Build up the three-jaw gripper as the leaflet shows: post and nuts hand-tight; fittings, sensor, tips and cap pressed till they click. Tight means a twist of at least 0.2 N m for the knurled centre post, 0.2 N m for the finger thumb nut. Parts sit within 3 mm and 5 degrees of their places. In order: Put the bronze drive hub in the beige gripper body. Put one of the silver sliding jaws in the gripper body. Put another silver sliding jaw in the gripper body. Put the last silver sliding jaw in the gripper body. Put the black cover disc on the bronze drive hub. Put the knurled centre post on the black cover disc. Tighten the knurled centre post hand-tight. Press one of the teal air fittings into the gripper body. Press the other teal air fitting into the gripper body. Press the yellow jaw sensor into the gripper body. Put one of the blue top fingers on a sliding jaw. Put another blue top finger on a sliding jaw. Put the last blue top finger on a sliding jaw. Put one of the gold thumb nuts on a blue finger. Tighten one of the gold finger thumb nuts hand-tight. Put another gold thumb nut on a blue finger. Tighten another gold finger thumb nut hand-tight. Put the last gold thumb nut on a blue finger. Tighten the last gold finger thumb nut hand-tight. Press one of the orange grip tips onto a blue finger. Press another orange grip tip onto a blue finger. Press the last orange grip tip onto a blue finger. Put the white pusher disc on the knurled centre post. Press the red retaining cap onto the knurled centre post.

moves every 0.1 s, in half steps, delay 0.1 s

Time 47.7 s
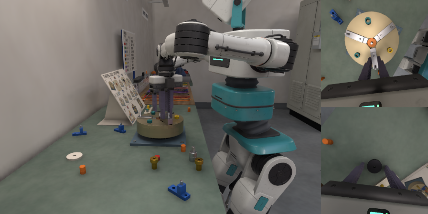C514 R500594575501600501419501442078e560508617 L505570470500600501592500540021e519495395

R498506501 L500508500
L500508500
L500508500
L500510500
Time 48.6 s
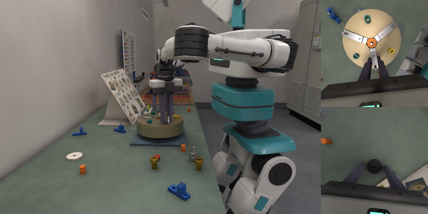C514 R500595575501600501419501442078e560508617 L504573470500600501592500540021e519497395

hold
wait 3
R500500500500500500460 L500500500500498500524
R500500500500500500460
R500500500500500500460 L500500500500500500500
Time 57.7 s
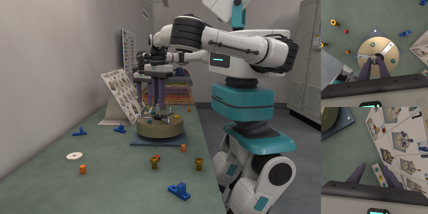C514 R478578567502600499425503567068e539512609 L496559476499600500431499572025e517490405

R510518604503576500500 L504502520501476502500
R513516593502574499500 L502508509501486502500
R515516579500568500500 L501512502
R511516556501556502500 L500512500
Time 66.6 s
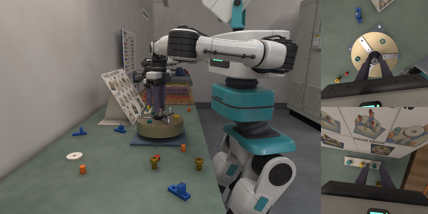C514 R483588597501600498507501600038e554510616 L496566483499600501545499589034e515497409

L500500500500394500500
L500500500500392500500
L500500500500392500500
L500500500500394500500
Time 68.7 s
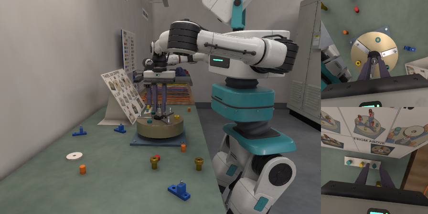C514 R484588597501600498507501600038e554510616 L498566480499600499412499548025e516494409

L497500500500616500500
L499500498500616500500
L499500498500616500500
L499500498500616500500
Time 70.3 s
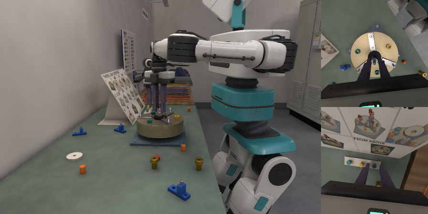C514 R484588597501600498507501600038e554510616 L500566484501600500573499432025e515500409

L497500500500616500500
L497500500500616500500
L497500500500616500500
L497500500500616500500
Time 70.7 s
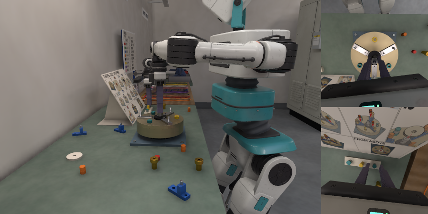C514 R484588597501600498507501600038e554510616 L501566482501600499494499400025e515502409

L497500500500616500500
L497500500500616500500
L497500500500608500500
L497500500500566500500
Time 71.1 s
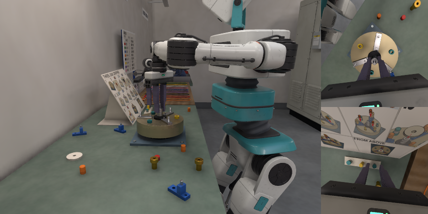C514 R484588597501600498507501600038e554510616 L500566480500600499420499440025e515503409

L497500500500524500500
hold
hold
L500500500500500500500
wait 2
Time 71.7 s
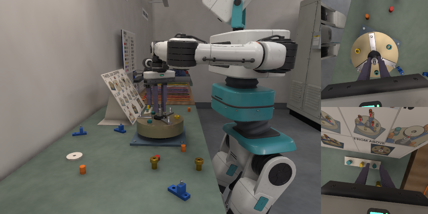C514 R483588597501600498507501600038e554510616 L500566480500600499409499458025e515503409

hold
L500500500500500500515
L500500500500500500509
hold
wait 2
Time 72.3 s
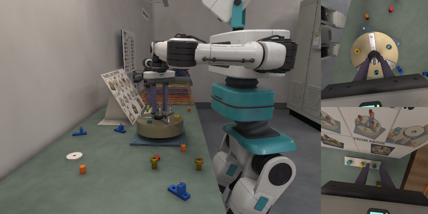C514 R483588597501600498507501600038e554510616 L500566480500600499409499458040e515503409

hold
L500500500500496500500
L500500500500462500500
L499500498500418500500
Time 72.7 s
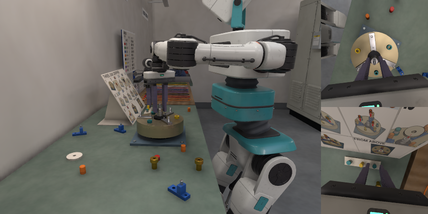C514 R483588597501600498507501600038e554510616 L500566480500600499415499447034e515503409

L499500498500396500500
L500500500500392500500
L500500500500392500500
L498500501500394500500
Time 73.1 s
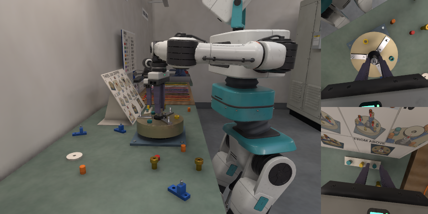C514 R483588597501600498507501600038e554510616 L501566481501600499479499402034e515502409

L498500501500394500500
L500500500501392502500
L500500500501392502500
L500500500502392499500
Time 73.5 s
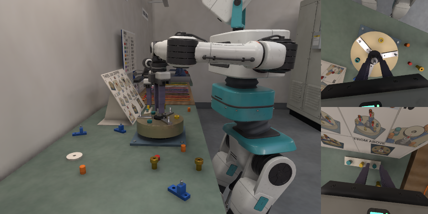C514 R483588597501600498507501600038e554510616 L501566483501600500547500412034e515502409

L500500500502392499500
L500500500500392500500
L502500499500392500500
L500500500500392500500
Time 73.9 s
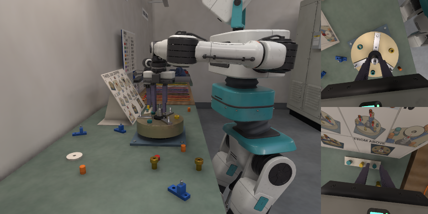C514 R483588597501600498507501600038e554510616 L499566484501600501597500474034e515501409

L500500500500392500500
L501500502500392500500
L500500500500392500500
L500500500500394500500
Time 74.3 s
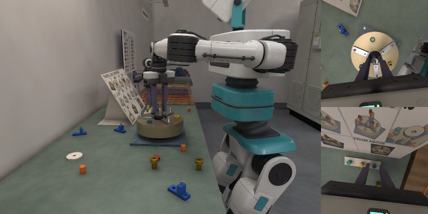C514 R483588597501600498507501600038e554510616 L497566484500600501585500553034e515500409

L500500500500394500500
L500500500500392500500e502486499
L500500500500392500500
L500500500500392500500
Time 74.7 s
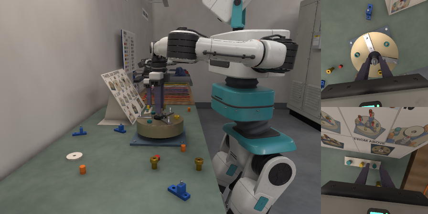C514 R483588597501600498507501600038e554510616 L496566483499600501521500598034e515498409

L500500500500392500500
L500500500500392500500
L500500500500392500500
L500500500500392500500
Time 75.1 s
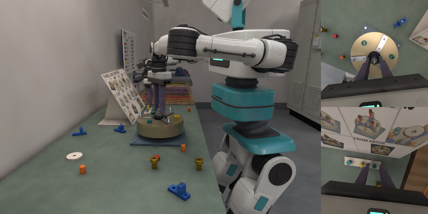C514 R484588597501600498507501600038e554510616 L497566481499600500435499576034e515496409

L500500500500392500500
L500500500500396500500
L500498500500430500500
L500498500500472500500
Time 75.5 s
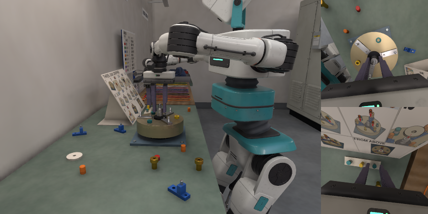C514 R483588597501600498507501600038e554510616 L498566480499600499402499519034e516495409

hold
hold
L500500500500500500466
hold
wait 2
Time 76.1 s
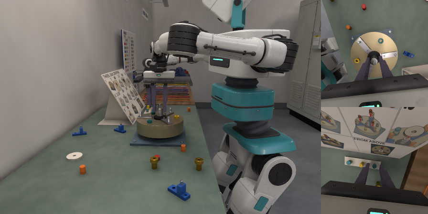C514 R483588597501600498507501600038e554510616 L498566480499600499401499513034e516494409

hold
hold
L499500498500518500500
L499502498500564500500
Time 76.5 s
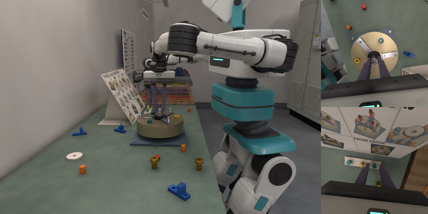C514 R484588597501600498507501600038e554510616 L498566480499600499401499513025e516494409

L499502498500600500500
L499502498500614500500
L499502498500616500500
L497502500500616500500
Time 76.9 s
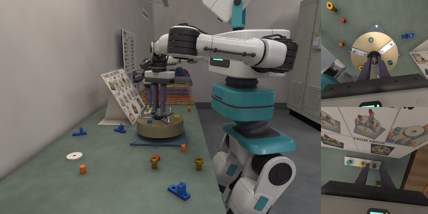C514 R484588597501600498507501600038e554509616 L497566481499600500429499570025e516496409

L497502500498616501500
L499502498500616500500
L499502498500616500500
L499502498500616500500
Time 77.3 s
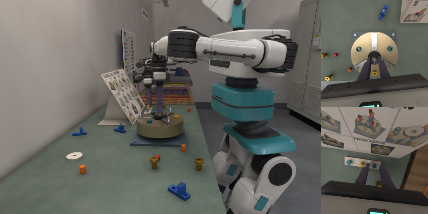C514 R484588597501600498507501600038e554509616 L496566482499600501508499600025e515498409

L499502498500618500500
L499502498501618502500
L499502498501616502500
L499502498500616500500
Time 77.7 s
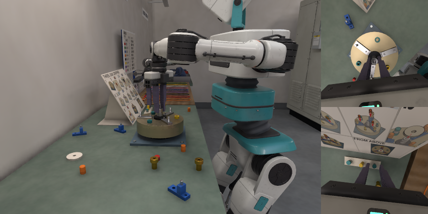C514 R484588597501600498507501600038e554509616 L497566484500600501582499557025e515500409

L499502498500616500500
L499502498500616500500
L499502498500616500500
L499502498500616500500
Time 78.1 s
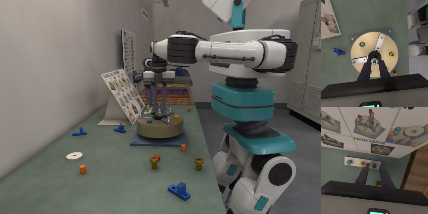C514 R484588597501600498507501600038e554510616 L499566485501600501597499474025e515501409

L499502498500618500500
L499502498500618500500
L499502498500616500500
L499502498500616500500
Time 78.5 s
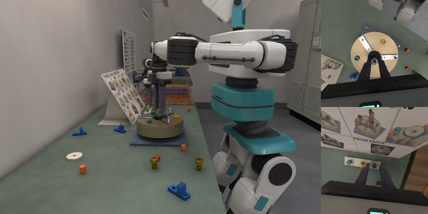C514 R484588597501600498507501600038e554509616 L501566483501600500541499409025e515502409

L497502500500616500500
L497502500500616500500
L497502500500616500500
L497502500500616500500
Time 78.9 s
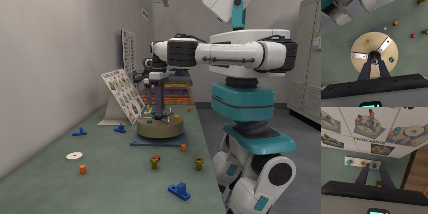C514 R484588597501600498507501600038e554510616 L501566481501600499456499410025e515503409

L497502500500598500500
L497502500500554500500
hold
L497502500500502500500
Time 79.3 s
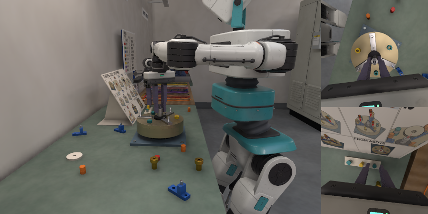C514 R484588597501600498507501600038e554509616 L500566480500600499410499456025e515503409

hold
hold
L500500500500500500500
hold
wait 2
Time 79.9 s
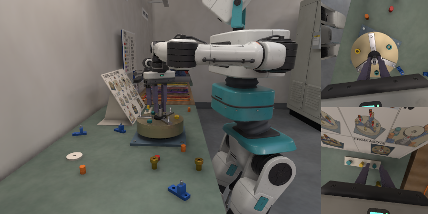C514 R484588597501600498507501600038e554510616 L500566480500600499409499458025e515503409

L500500500500500500514
L500500500500500500509
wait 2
L500500500500488500500
L500500500500448500500
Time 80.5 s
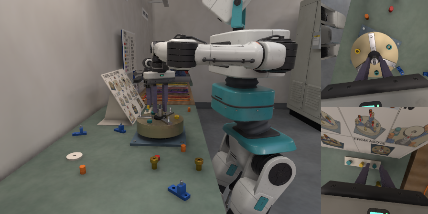C514 R483588597501600498507501600038e554509616 L500566480500600499410499457034e515503409

L497502500500412500500
L497502500500396500500
L500500500500392500500
L501500502500392500500
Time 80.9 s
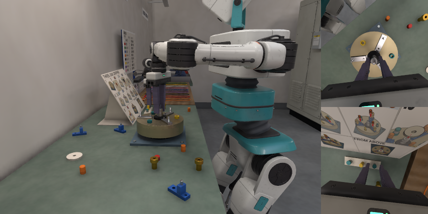C514 R483588597501600498507501600038e554510616 L501566481501600499464499407034e515503409

L501500502502392499500
L500500500502392499500
L500500500500392500500
L500500500500392500500
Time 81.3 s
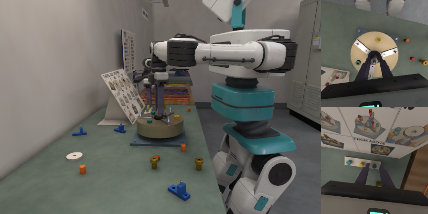C514 R483588597501600498507501600038e554510616 L501567483502600500543499410034e515503409

L500500500500392500500
L500500500500392500500
L500500500500394500500
L500500500500394500500
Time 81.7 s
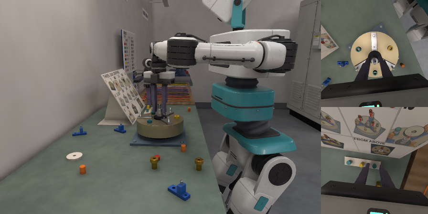C514 R483588597501600498507501600038e554510616 L499567484501600501595499469034e515502409

L500500500500392500500
L500500500500392500500
L500500500500392500500
L500500500500392500500
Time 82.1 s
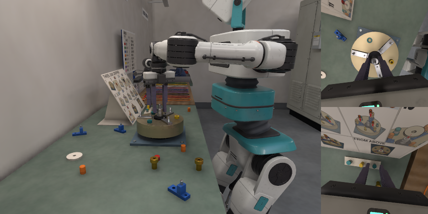C514 R483588597501600498507501600038e554510616 L497567484500600502588499548034e515501409

L500500500500392500500
L500500500500392500500
L500500500500392500500
L500500500500392500500
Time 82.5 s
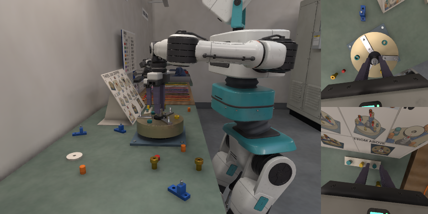C514 R483588597501600498507501600038e554510616 L496567483499600501525499597034e515500409

L500500500500392500500
L500500500500394500500
L500500500500394500500
L500500500500392500500
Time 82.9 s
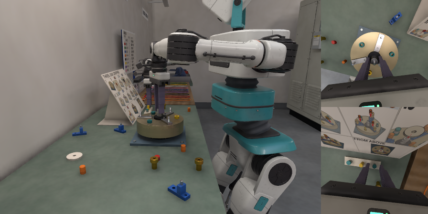C514 R483588597501600498507501600038e554510616 L496567481499600501456499590034e515500409

L500500500499392498500
L500500500499392498500
L500500500500402500500
L500500500500442500500
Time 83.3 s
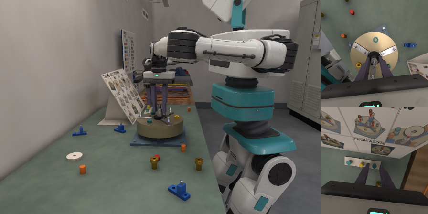C514 R483588597501600498507501600038e554510616 L498567480499600499405499531034e515498409

L500500500500480500500
hold
hold
L502498499500502500466
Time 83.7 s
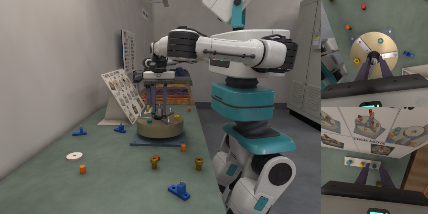C514 R483588597501600498507501600038e554510616 L498567480499600499401499514034e515498409

hold
L500500500
hold
hold
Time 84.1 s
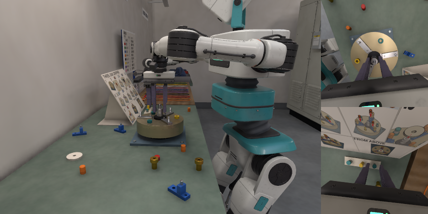C514 R483588597501600498507501600038e554510616 L498566480499600499401499515025e515498409

hold
L498500501500510500500
L498500501500552500500
L498500501500596500500
